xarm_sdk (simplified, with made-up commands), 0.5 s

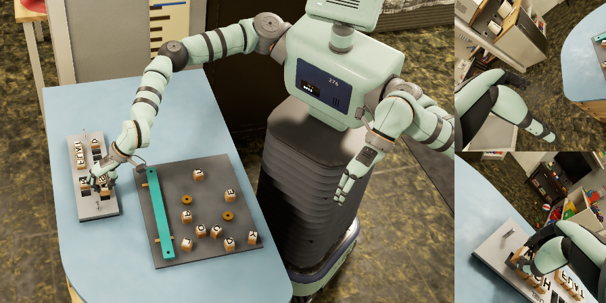R 716 -303 64, 0 0 -100, 83 -56 0, 21, tips 12 23 104, 17 56 105, 3 57 105. L 484 284 336, 0 0 -100, -100 0 0, 81, tips 13 10 103, 18 -89 104, 3 -90 105. Base. Camera 1359 541 1308, -57 -39 -72, -63 77 8
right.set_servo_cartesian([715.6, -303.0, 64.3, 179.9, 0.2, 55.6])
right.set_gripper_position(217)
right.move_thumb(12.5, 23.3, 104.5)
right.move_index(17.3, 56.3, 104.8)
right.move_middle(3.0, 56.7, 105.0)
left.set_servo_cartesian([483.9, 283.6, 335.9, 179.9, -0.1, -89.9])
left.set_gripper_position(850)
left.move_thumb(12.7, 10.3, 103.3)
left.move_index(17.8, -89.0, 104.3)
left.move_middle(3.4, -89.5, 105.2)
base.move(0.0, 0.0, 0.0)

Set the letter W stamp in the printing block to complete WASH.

right.set_servo_cartesian([716.2, -303.4, 56.7, 179.5, -0.1, 56.2])
right.set_gripper_position(64)
right.move_thumb(14.6, 43.2, 98.2)
right.move_index(17.0, 43.9, 101.1)
right.move_middle(3.4, 49.1, 102.3)
left.set_servo_cartesian([483.7, 283.5, 335.9, 179.9, -0.1, -89.9])
